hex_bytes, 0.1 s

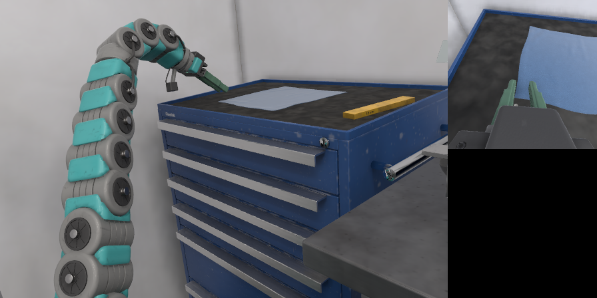R -29 167 1145, 61 63 48, 62 0 -78, 23. Camera 1170, -3 30 95, 99 11 0

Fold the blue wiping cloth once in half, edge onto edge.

8077FB820800800800B6A
